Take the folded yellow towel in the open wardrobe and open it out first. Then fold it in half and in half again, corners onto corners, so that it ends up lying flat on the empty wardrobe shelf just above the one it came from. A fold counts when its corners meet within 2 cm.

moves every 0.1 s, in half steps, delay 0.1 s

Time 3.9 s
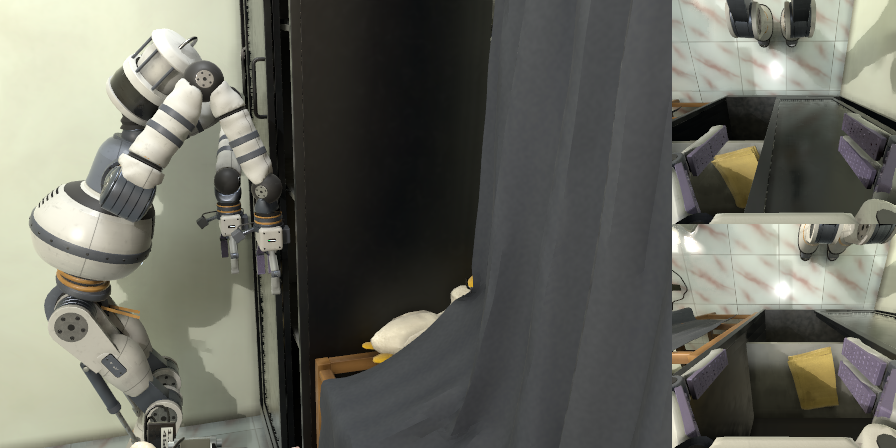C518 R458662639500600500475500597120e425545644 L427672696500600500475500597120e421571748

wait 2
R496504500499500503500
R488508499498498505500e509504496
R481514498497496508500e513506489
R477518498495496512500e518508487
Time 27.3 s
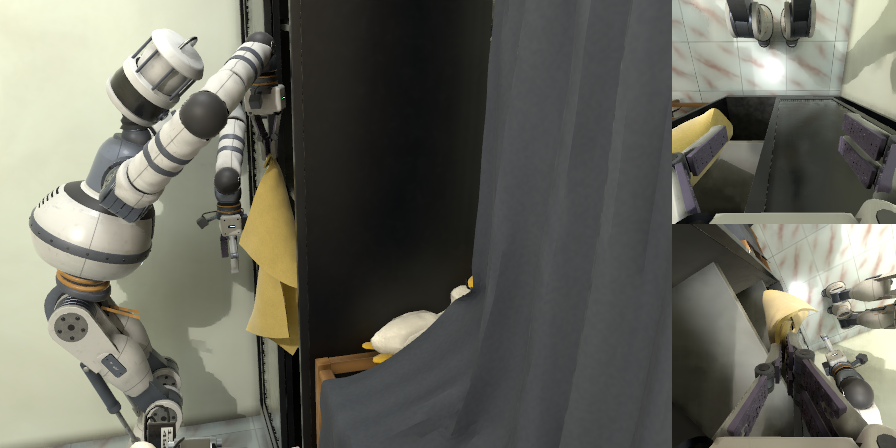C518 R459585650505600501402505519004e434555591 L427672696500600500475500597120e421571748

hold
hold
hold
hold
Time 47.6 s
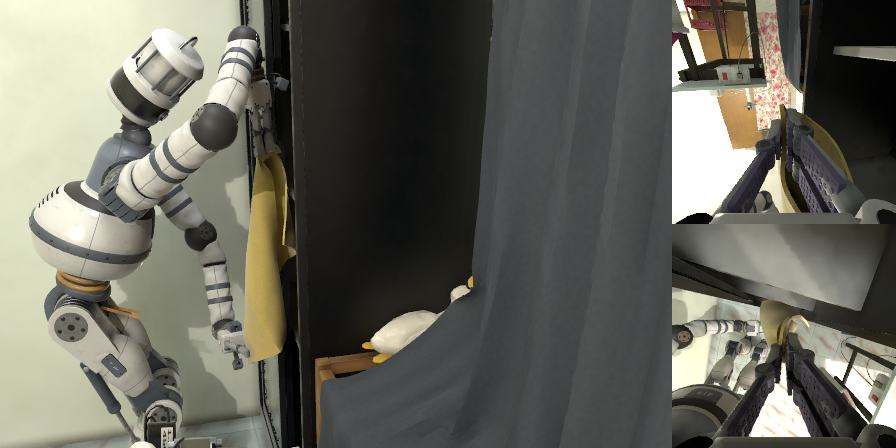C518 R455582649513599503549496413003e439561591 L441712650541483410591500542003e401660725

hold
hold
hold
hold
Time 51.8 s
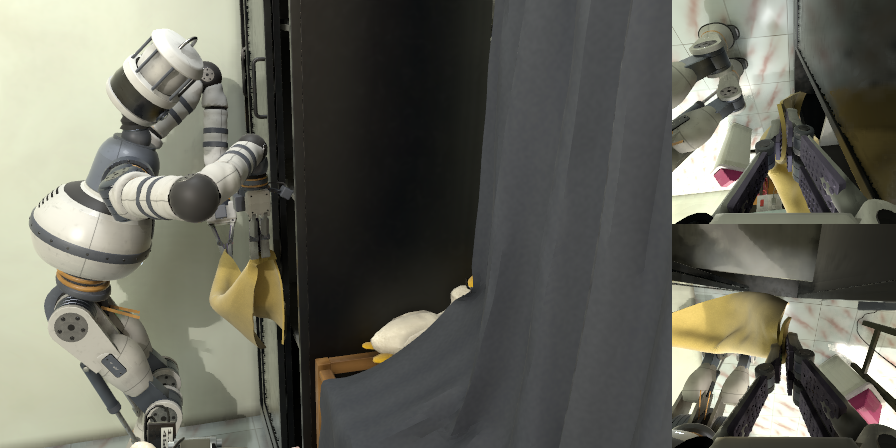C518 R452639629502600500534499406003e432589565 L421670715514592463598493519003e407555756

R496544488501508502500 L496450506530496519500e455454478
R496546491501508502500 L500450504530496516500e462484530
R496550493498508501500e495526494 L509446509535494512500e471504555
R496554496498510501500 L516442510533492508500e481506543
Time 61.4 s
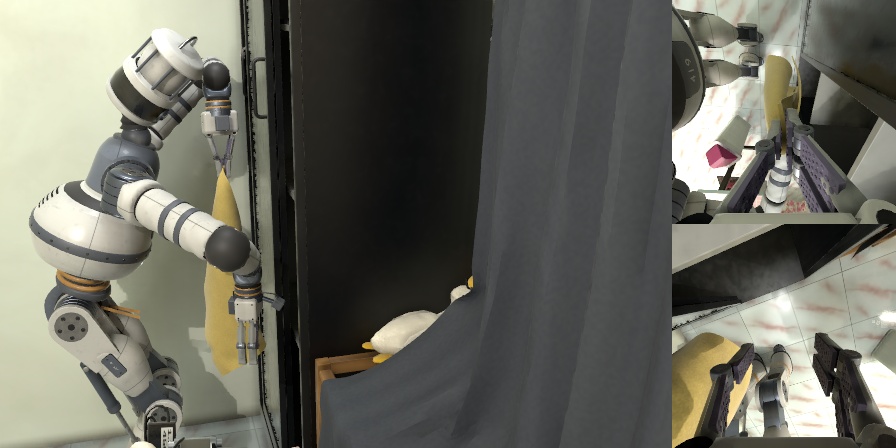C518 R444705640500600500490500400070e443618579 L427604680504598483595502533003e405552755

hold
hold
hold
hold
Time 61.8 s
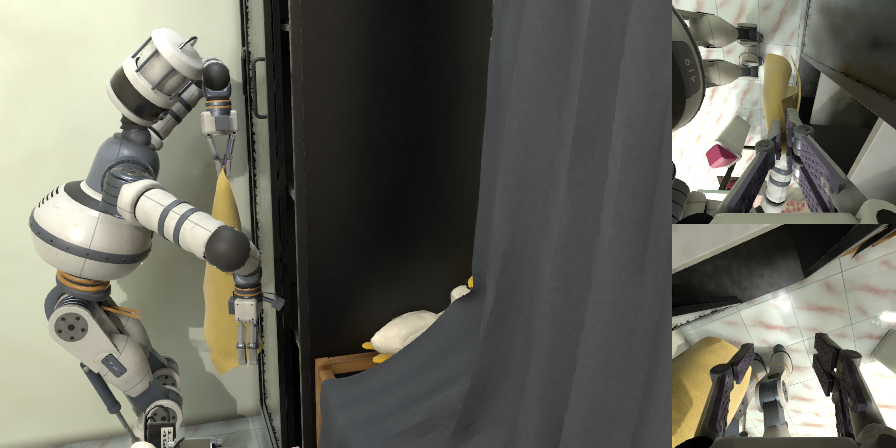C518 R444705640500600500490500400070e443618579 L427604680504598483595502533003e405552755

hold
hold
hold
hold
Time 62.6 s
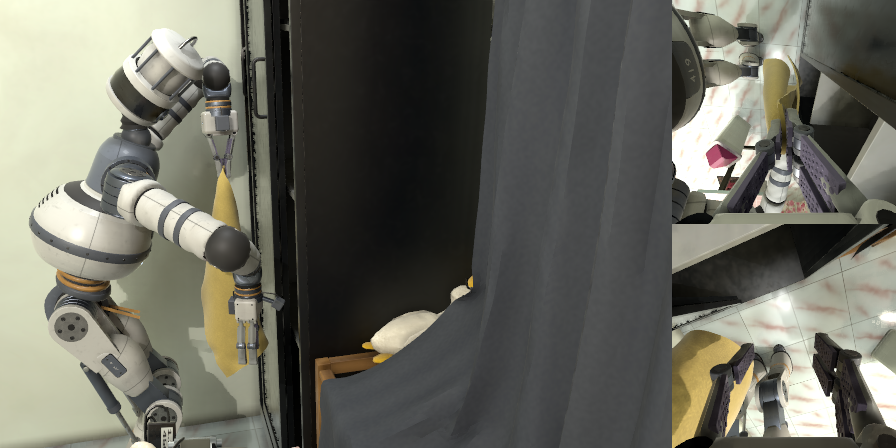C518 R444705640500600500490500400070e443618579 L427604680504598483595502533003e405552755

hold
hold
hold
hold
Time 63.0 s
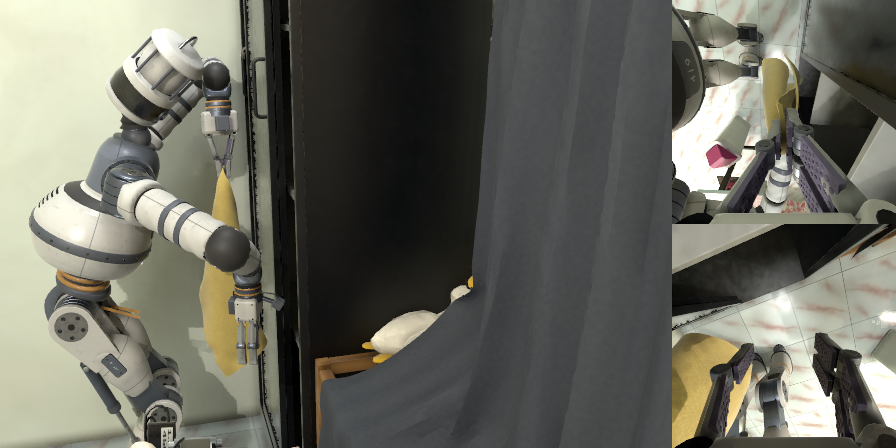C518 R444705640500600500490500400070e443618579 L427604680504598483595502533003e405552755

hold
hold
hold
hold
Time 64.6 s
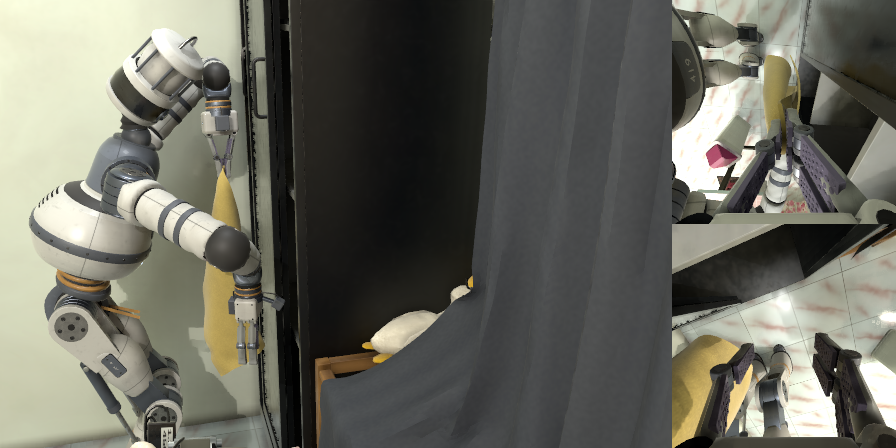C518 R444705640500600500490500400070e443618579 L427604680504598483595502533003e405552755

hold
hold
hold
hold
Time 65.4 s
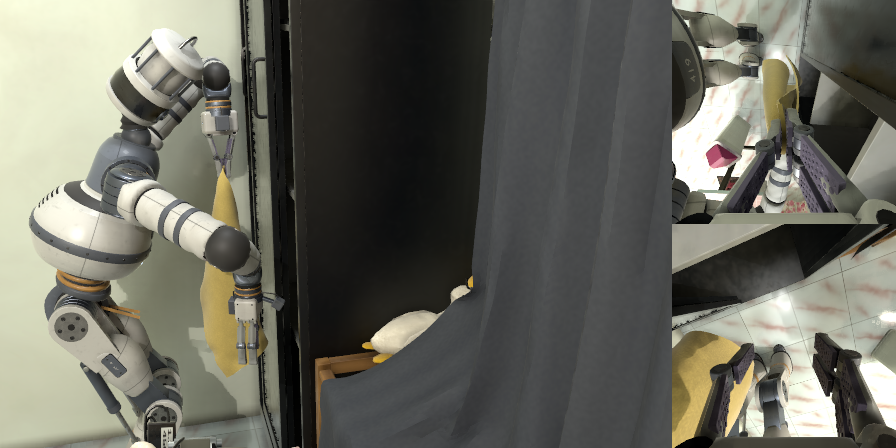C518 R444705640500600500490500400070e443618579 L427604680504598483595502533003e405552755

hold
hold
L501512497502512499500
L500524496501524497500
L499530494503530496500
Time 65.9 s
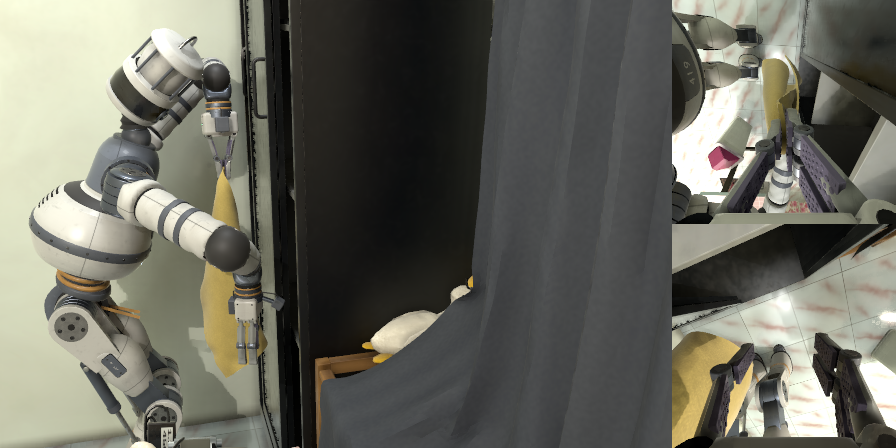C518 R444705640500600500490500400070e443618579 L427605680504599483596501528003e405553754

L497528495502532495500
L499528494502534495500
L499530494503534496500
L499530494504532496500e521522494
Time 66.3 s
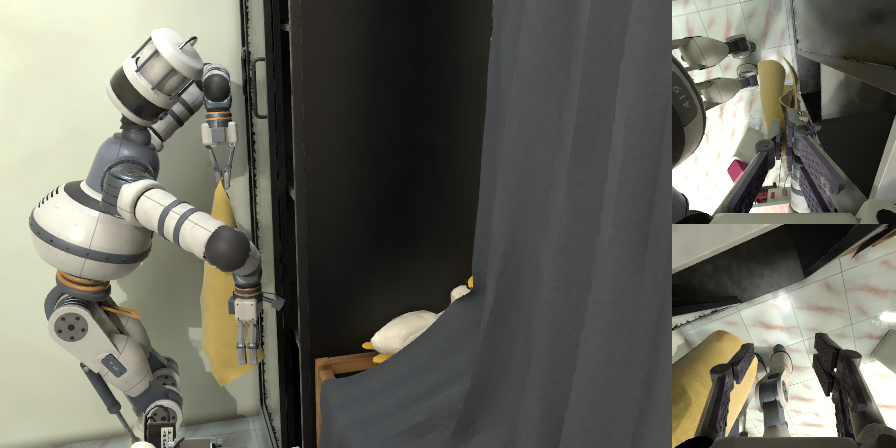C518 R444705640500600500490500400070e443618579 L427611679503599484600498506003e409556754

L497530495504532496500
L499530494504534494500
L499526494502532495500
L498518496501520497500
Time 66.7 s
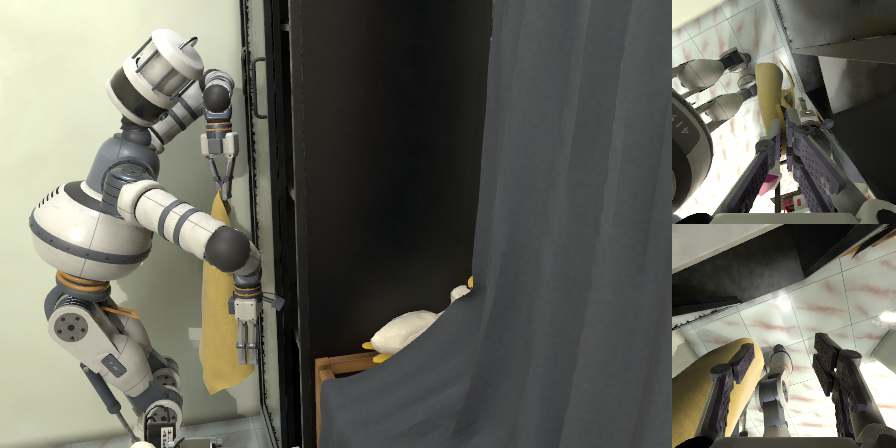C518 R444705640500600500490500400070e443619579 L427618678503599486598494483003e413560752

hold
hold
hold
L500498500500502500500
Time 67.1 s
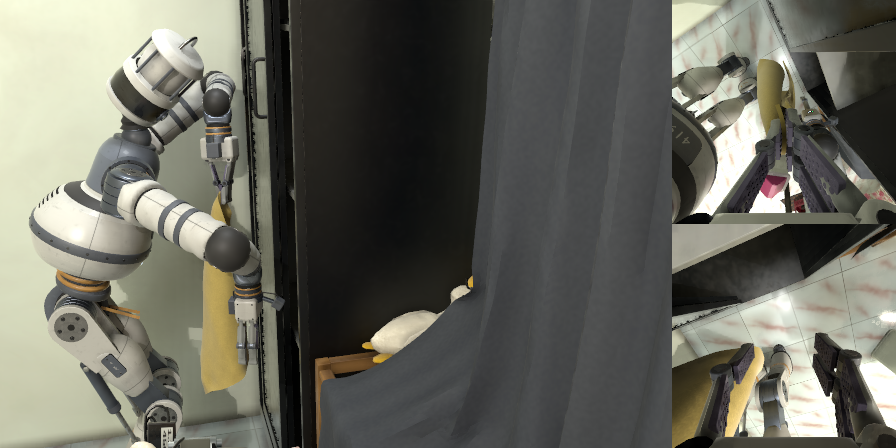C518 R444705640500600500490500400070e443619579 L427619677503599486597494478003e414561752

hold
hold
L500500500502508499500
L500500500502518499500
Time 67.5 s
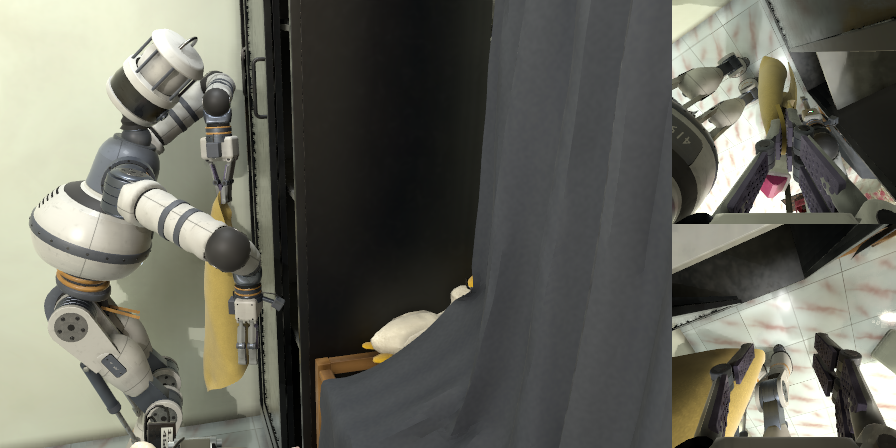C518 R444705640500600500490500400070e443619579 L427619677503599486597494477003e414561752

L500500500504530498500e504500494
L500500500504544498500e503498492
L500500500505556497500e502496490
L500500500507566496500e501496488
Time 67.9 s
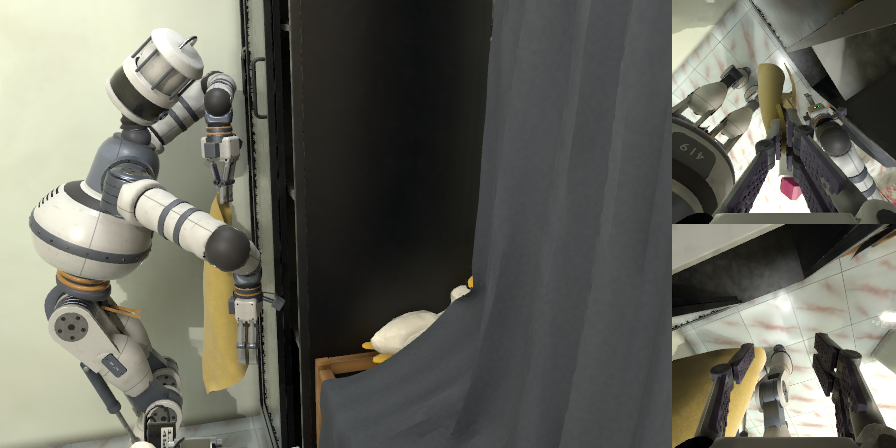C518 R444705640500600500490500400070e443618579 L427619677501599488589494454003e414561751

L500500500506576495500e500494487
L498500501505584493500e499492489
L500500500504590491500e497490490
L500500500505596488500e496490493
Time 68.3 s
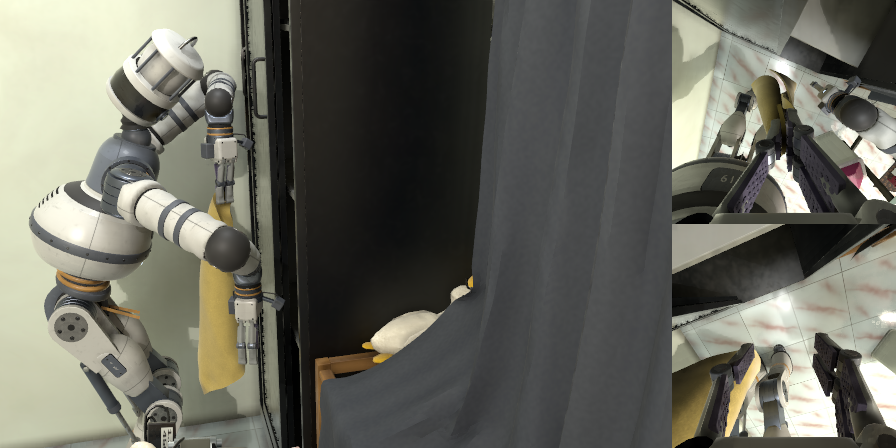C518 R444705640500600500490500400070e443619579 L427619678500600492553493415003e414560749

L500500500504598489500e496494496
L500498500501598488500e495494503
L500500500499594489500e495498507
L500498500497590490500e494498510
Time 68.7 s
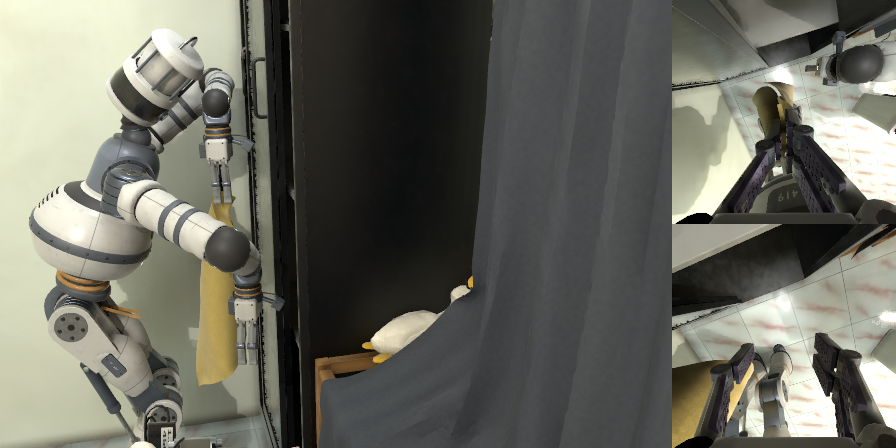C518 R444705640500600500490500400070e443619579 L427619677503600493488494401003e414559748

L500500500496582493500e496502511
L500498500496572493500e497502513
L500500500496562493500e499504512
L500500500496550496500
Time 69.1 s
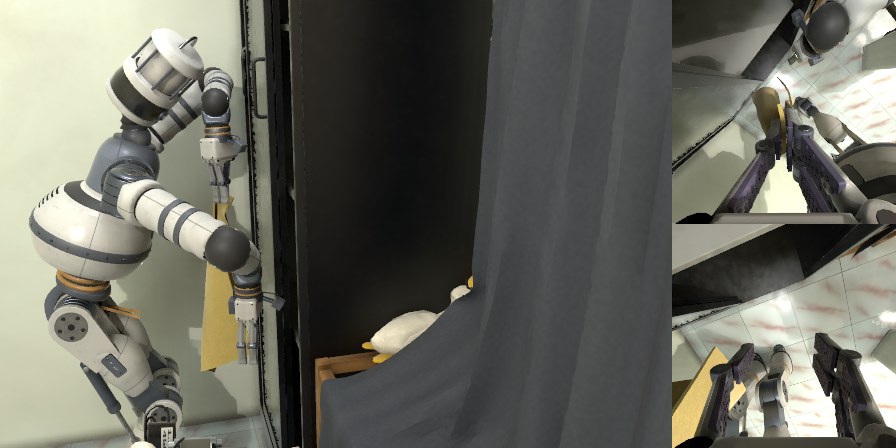C518 R444705640500600500490500400070e443618579 L427619677504599489439494421003e413558750

L500500500496536497500e499504507
L500500500499522498500
L500500500500512500500
hold
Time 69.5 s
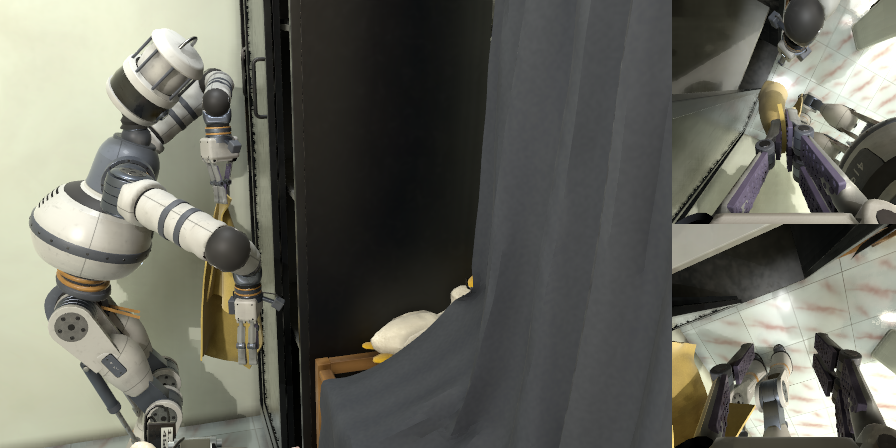C518 R444705640500600500490500400070e443618579 L427619677504599486423494437003e413559752

hold
hold
hold
hold
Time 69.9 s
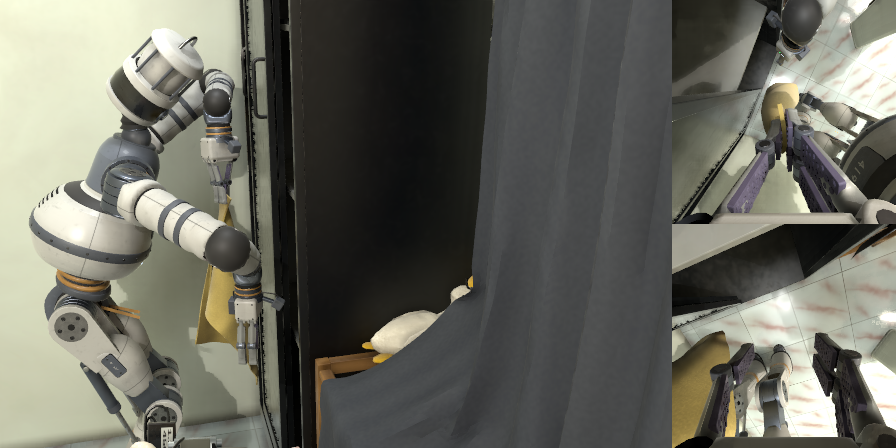C518 R444705640500600500490500400070e443618579 L427619677503599486422494438003e413560752

R500502500500502500500
R497510504503506501500
R496522509509512504500e501502502
R494534514514520506500e501504502
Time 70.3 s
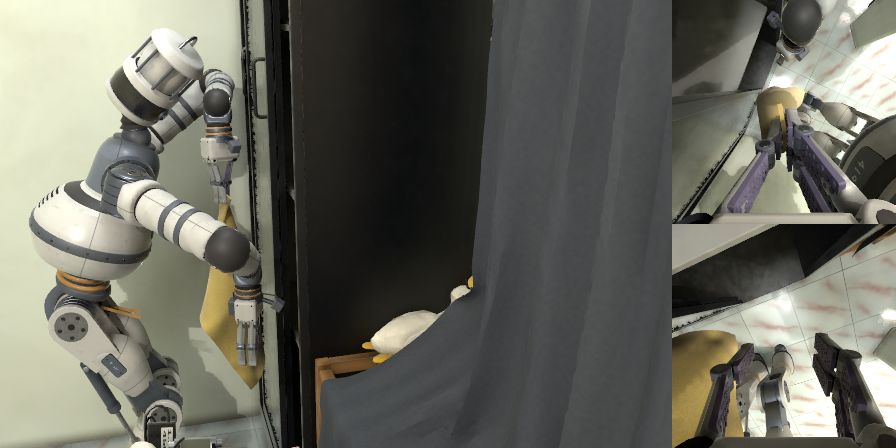C518 R444706640499600501488501401070e443619579 L427619677503599486422494438003e413560752

R491546518520528508500e501504502
R489554519523536511500e499510503
R488560517527542513500e496510502
R489564514528548515500e496514502
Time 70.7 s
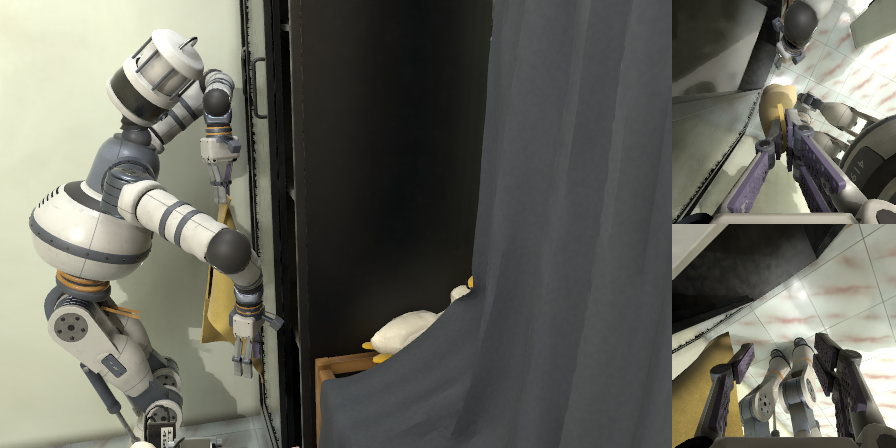C518 R442716644494599515467512406070e444620580 L427619677503599486422494438003e413560752

R491566509530550516500e496514502
R491564500533552517500e496516502
R494554492534554519500e496514502
R493546481536552522500e495514503
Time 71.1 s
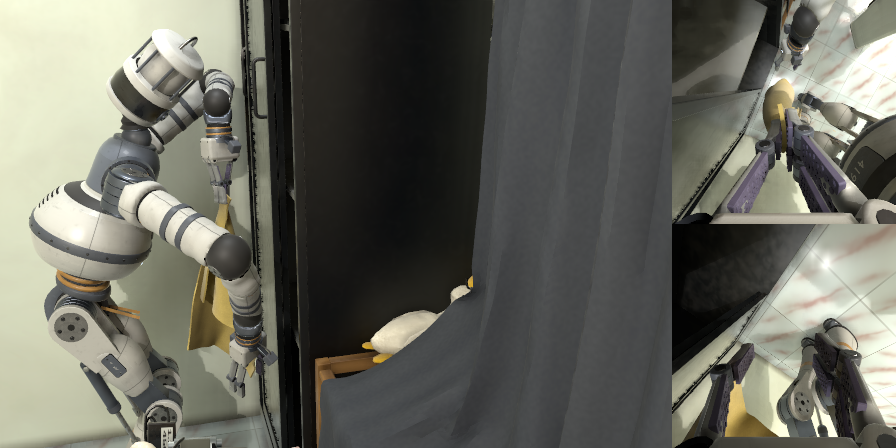C518 R440729646492592537435524428070e443623581 L427619677503599486422494438003e413560752

R494536474535548525500e495516503
R495524467535544525500e494516501
R491512460533538526500
R494500456531534527500
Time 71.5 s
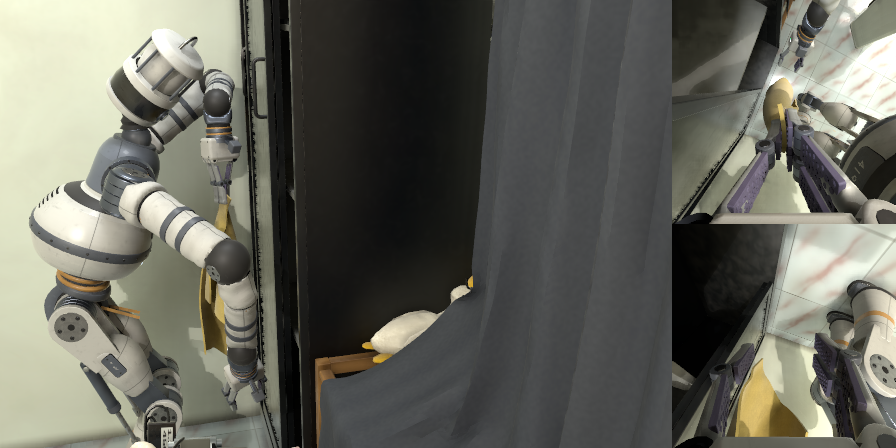C518 R439736641493579561412524459070e443626582 L427619677503599486422494438003e413560752

R492488457529528528500
R489480461527522527500e497510504
R488476462524516526500e498510505
R490476467521510523500e499510507
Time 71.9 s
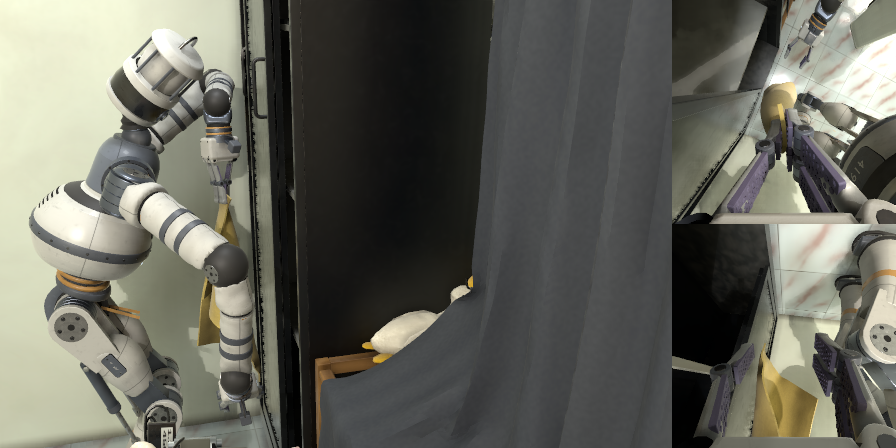C518 R437733632492564576403512480070e442628582 L427619677503599486422494438003e413560752

R491478473517506521500e497510504
R492482479514504515500e497508504
R496486487510504511500
hold
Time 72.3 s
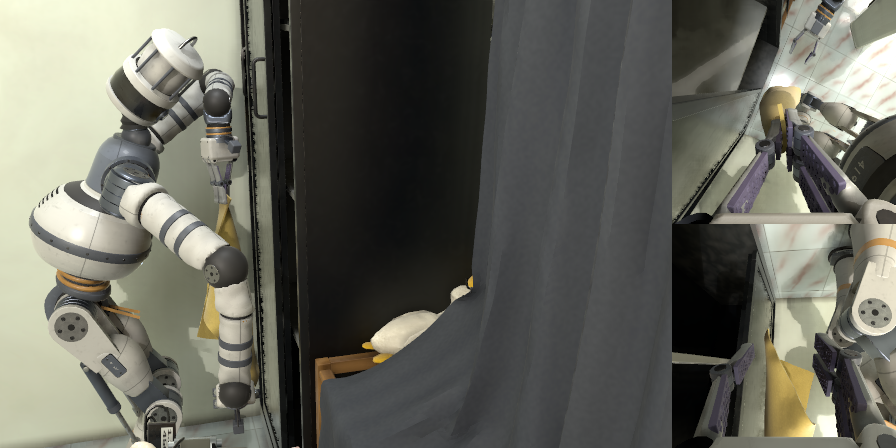C518 R436729627488554583401501485070e441630583 L427619677503599486422494438003e413560752

hold
hold
hold
hold
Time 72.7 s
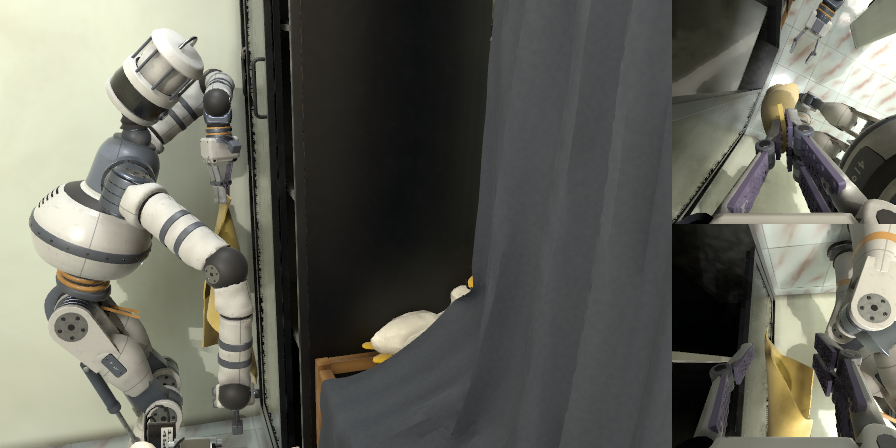C518 R436728626488553584401500486070e441630583 L427619677503599486422494438003e413560752

hold
hold
hold
hold
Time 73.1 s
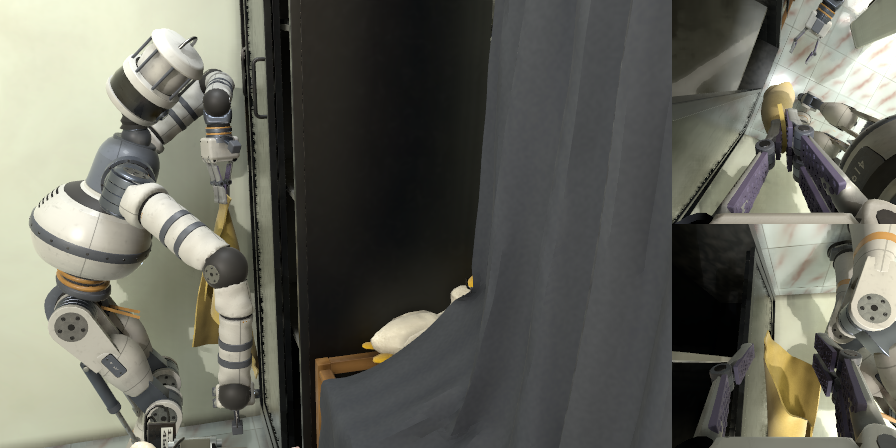C518 R436728626488553584401500486070e441630583 L427619677503599486422494438003e413560752

hold
hold
hold
hold
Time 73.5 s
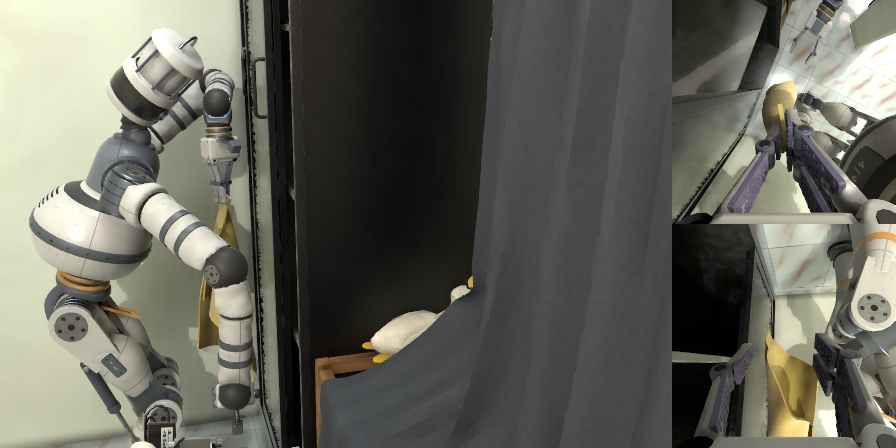C518 R436728626488553584401500486070e441630583 L427619677503599486422494438003e413560752

hold
hold
hold
hold
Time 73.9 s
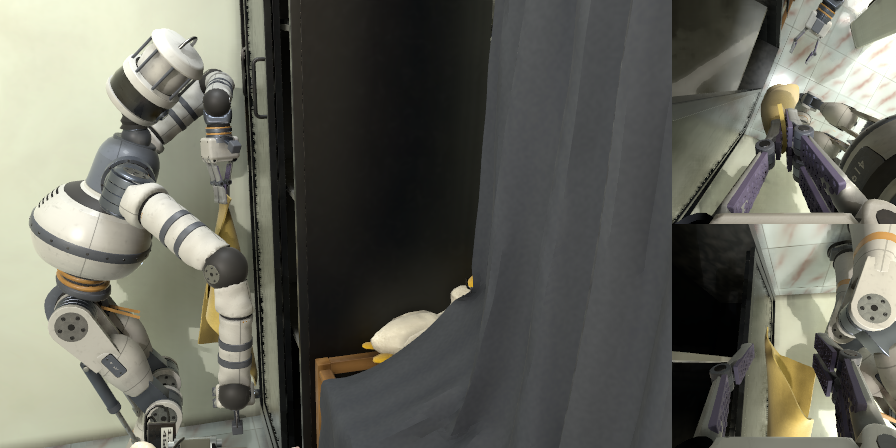C518 R436728626488553584401500486070e441630583 L427619677503599486422494438003e413560752

hold
hold
hold
hold
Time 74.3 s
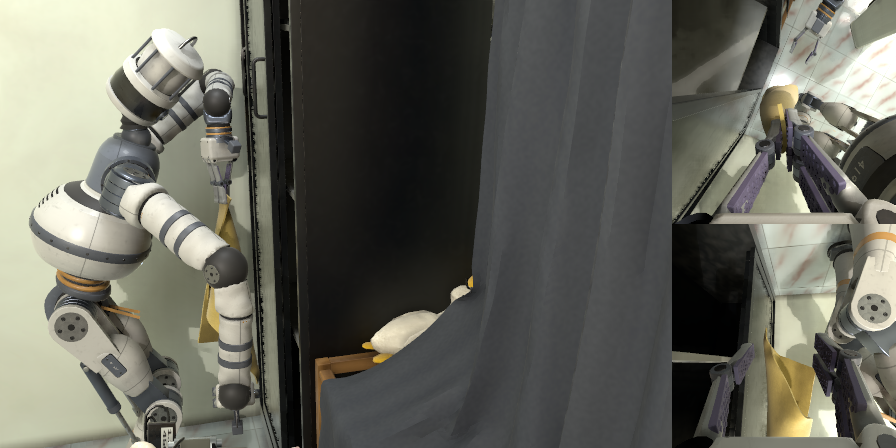C518 R436728626488553584401500486070e441630583 L427619677503599486422494438003e413560752

hold
hold
hold
hold
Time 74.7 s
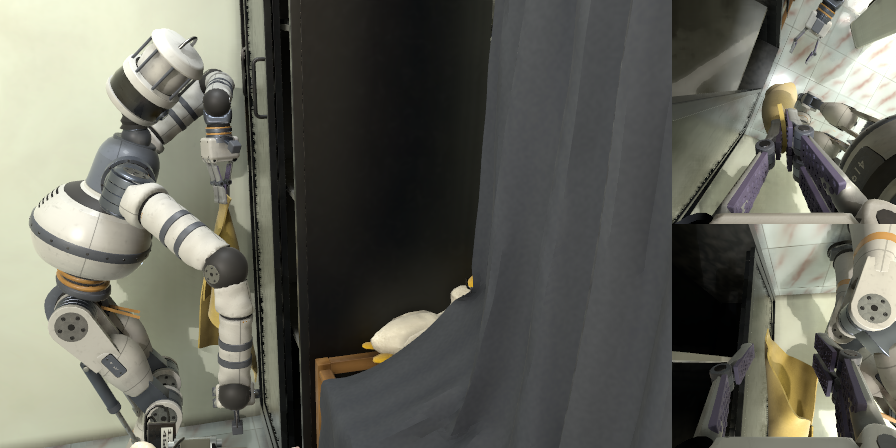C518 R436728626488553584401500486070e441630583 L427619677503599486422494438003e413560752

hold
hold
hold
hold
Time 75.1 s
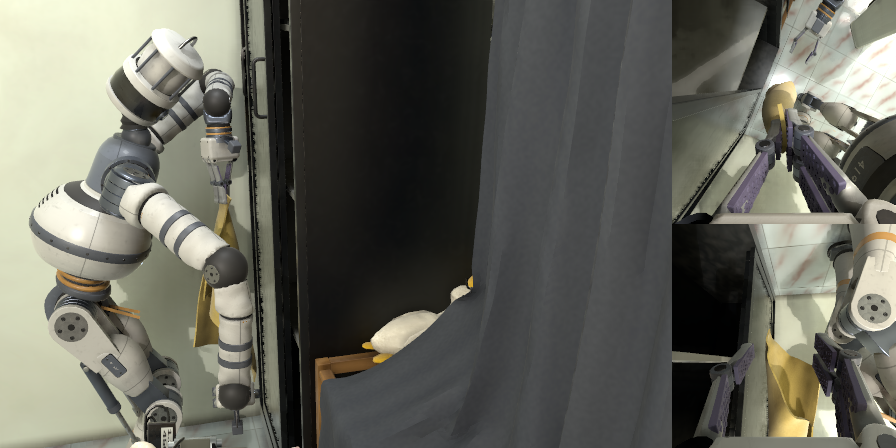C518 R436728626488553584401500486070e441630583 L427619677503599486422494438003e413560752

hold
hold
hold
hold
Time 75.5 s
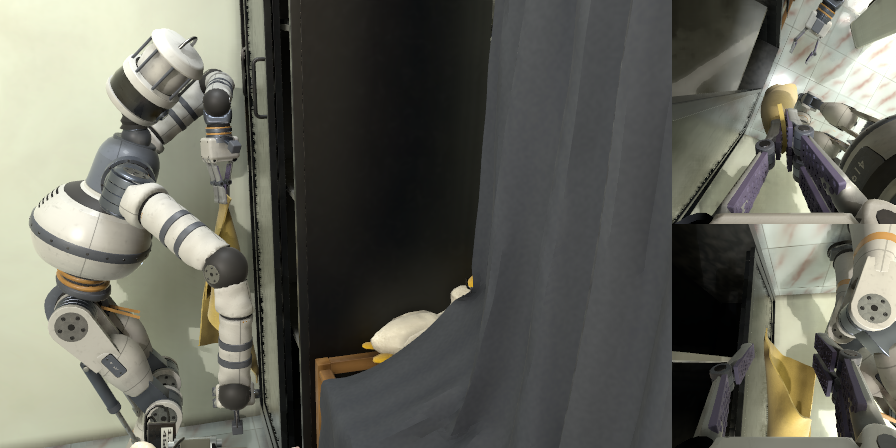C518 R436728626488553584401500486070e441630583 L427619677503599486422494438003e413560752

hold
hold
hold
hold
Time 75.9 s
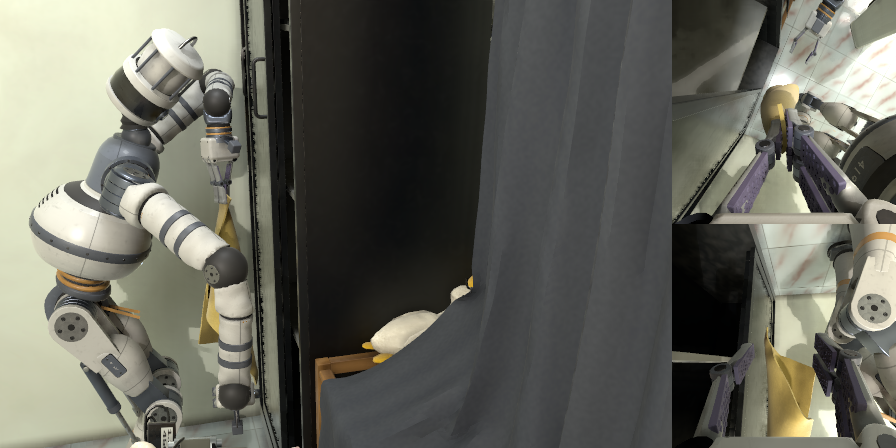C518 R436728626488553584401500486070e441630583 L427619677503599486422494438003e413560752

hold
hold
hold
hold
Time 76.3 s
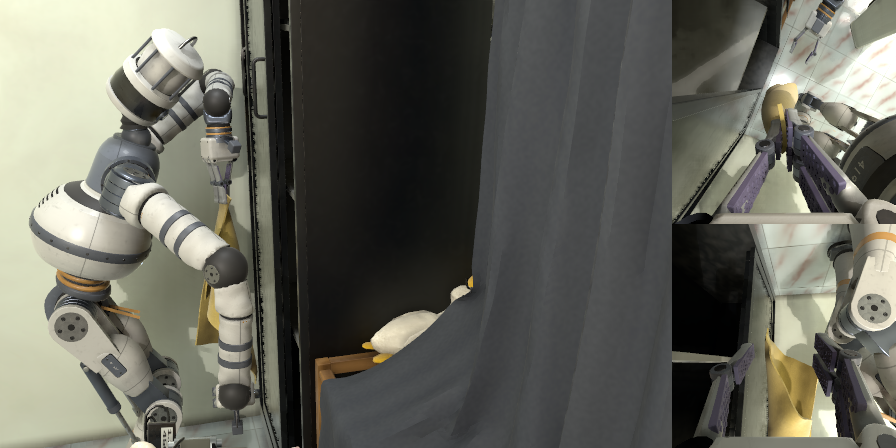C518 R436728626488553584401500486070e441630583 L427619677503599486422494438003e413560752

hold
hold
hold
hold
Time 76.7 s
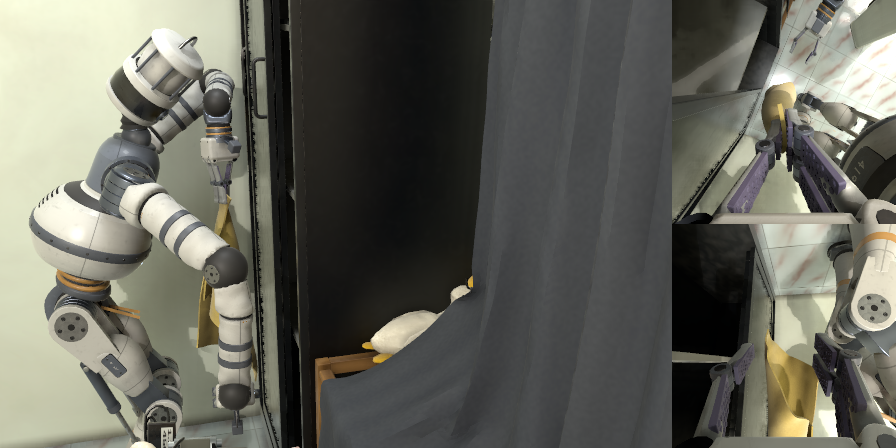C518 R436728626488553584401500486070e441630583 L427619677503599486422494438003e413560752

hold
hold
hold
hold
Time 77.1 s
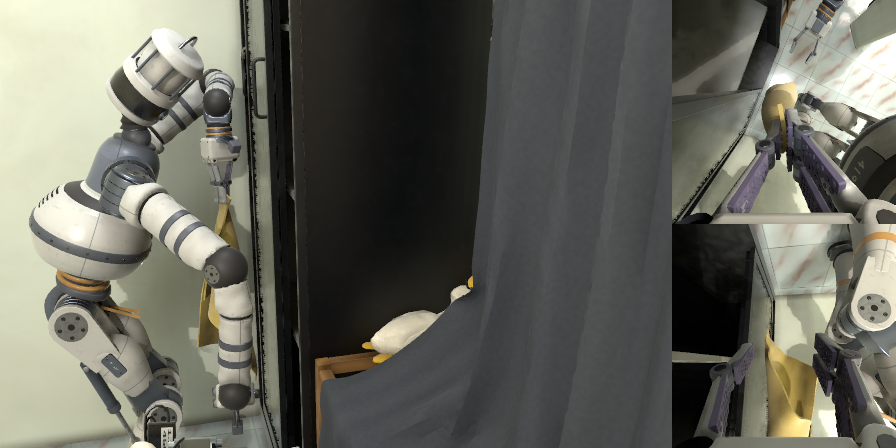C518 R436728626488553584401500486070e441630583 L427619677503599486422494438003e413560752

hold
hold
hold
hold
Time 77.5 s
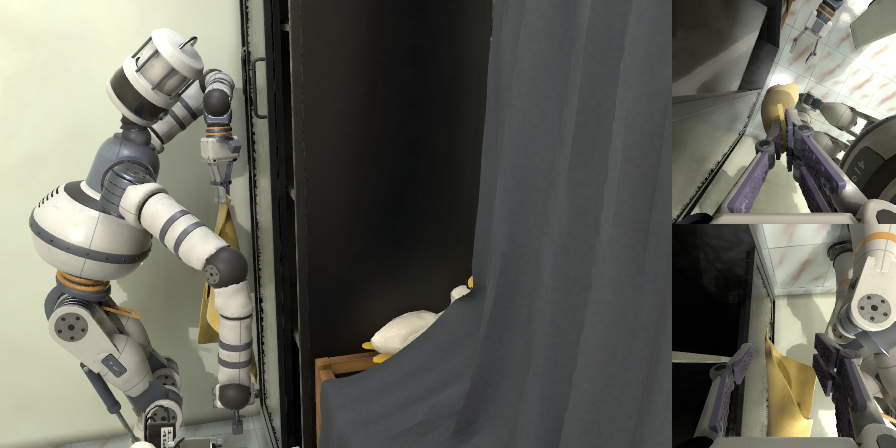C518 R436728626488553584401500486070e441630583 L427619677503599486422494438003e413560752

hold
hold
hold
hold
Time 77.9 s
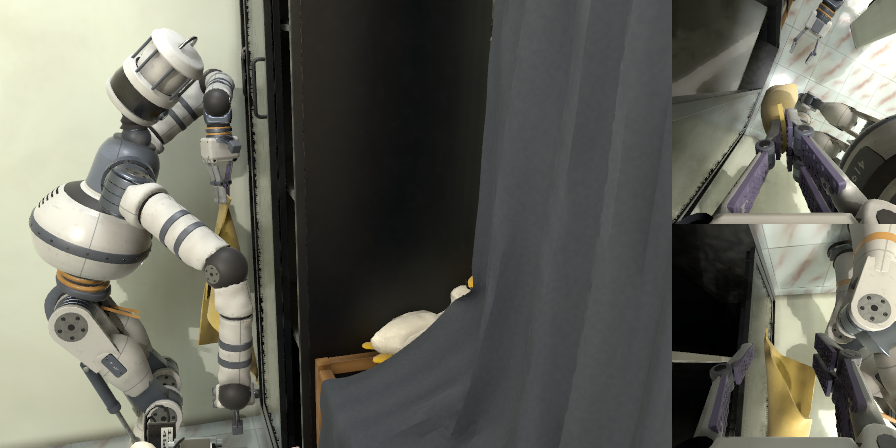C518 R436728626488553584401500486070e441630583 L427619677503599486422494438003e413560752

hold
hold
hold
hold
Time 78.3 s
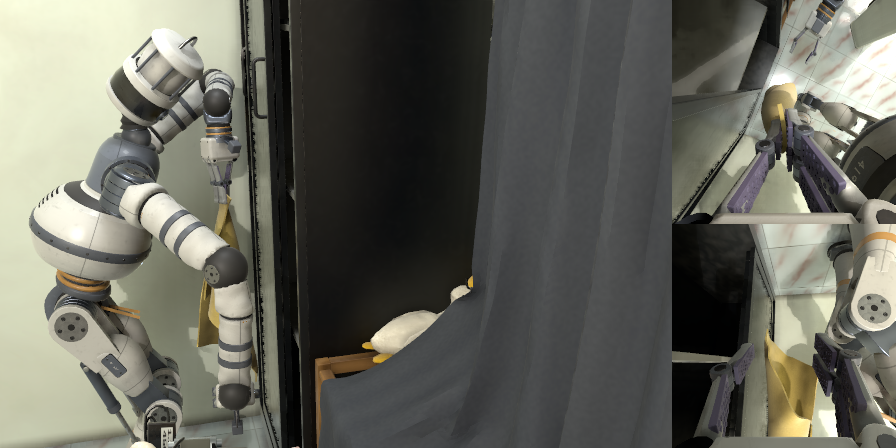C518 R436728626488553584401500486070e441630583 L427619677503599486422494438003e413560752

hold
hold
hold
hold
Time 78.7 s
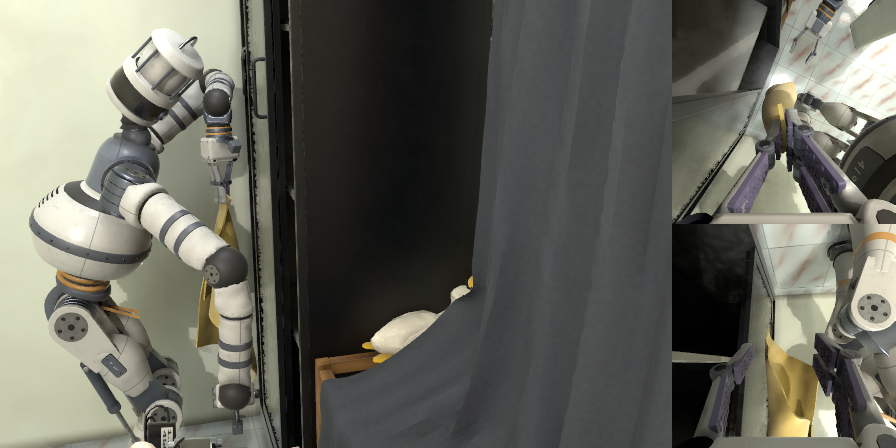C518 R436728626488553584401500486070e441630583 L427619677503599486422494438003e413560752

hold
hold
hold
hold
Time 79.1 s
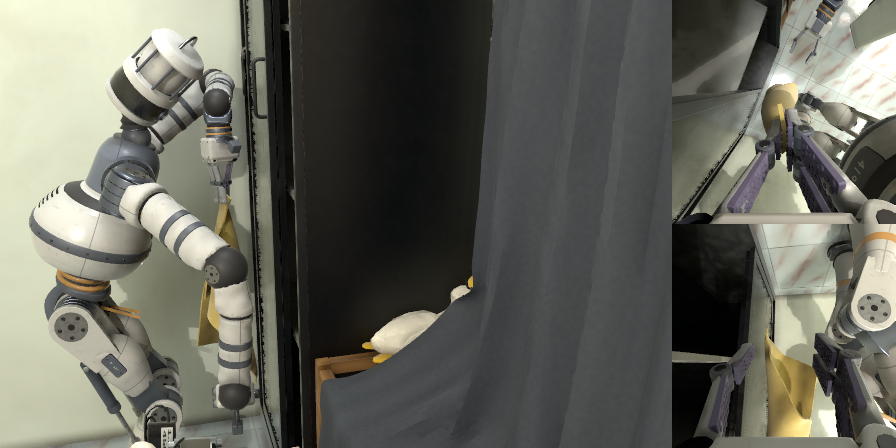C518 R436728626488553584401500486070e441630583 L427619677503599486422494438003e413560752

hold
hold
hold
hold
R487494502504500500500 L500498500500486500500
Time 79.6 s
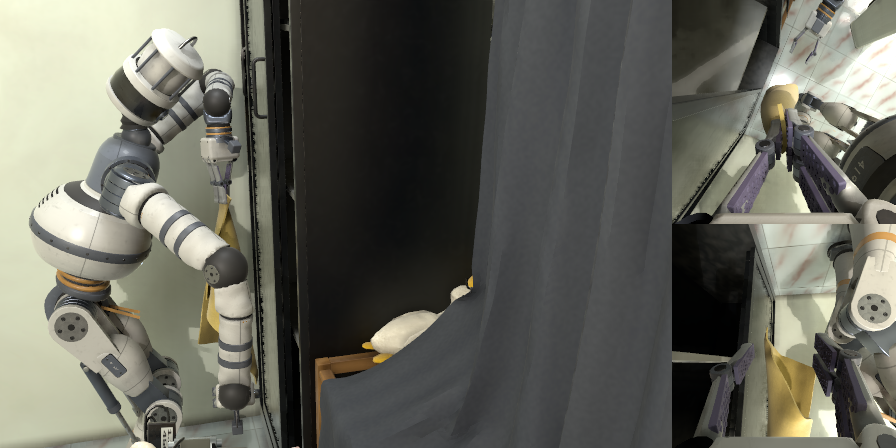C518 R436728626488553584401500486070e441630583 L427619677503599486422494438003e413560752

R476486505510502502497 L500498500499470503500
R468482507513502503500 L500500500498462505500
R469482509514502502496 L500500500498462505500
R469482509513502500500 L500498500498460505500
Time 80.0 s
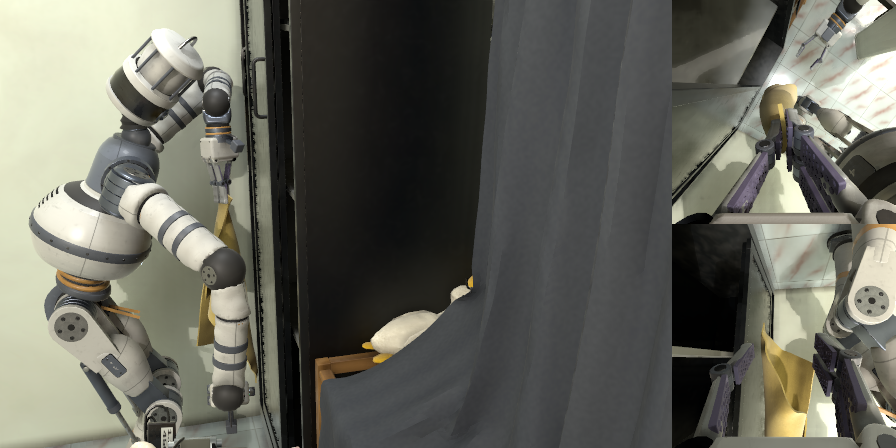C518 R432726627488549587401500487070e440631581 L427619677503599486433492426003e412558751

R469482509513504500500 L500498500500460504500
R469482509513504503500 L500500500500460504500
R470484508513502503497 L500500500498460505500
R470484506513502503500 L500500500498462505500
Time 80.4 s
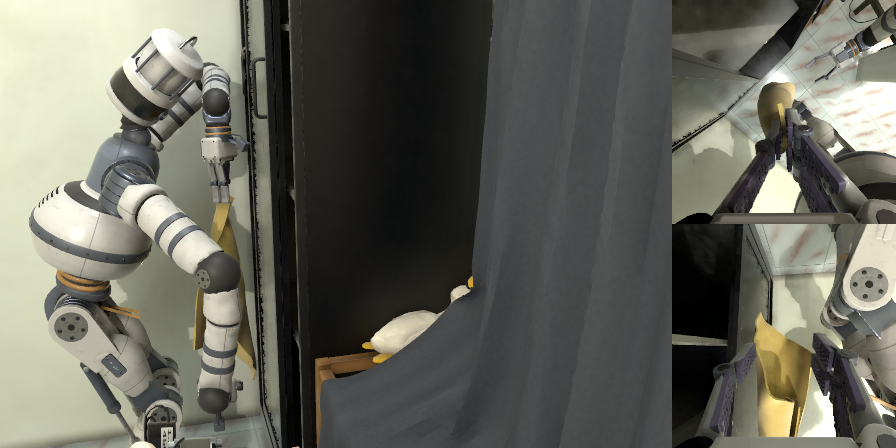C518 R426722629490541591401501489066e438632579 L427619677504599487456490411003e409555750

R470482508514502502500 L500498500498462505500
R469482509514502502500 L500498500498460505500
R469482509513502500497 L500498500498460505500e499498498
R469484509513502500500 L500500500500462504500
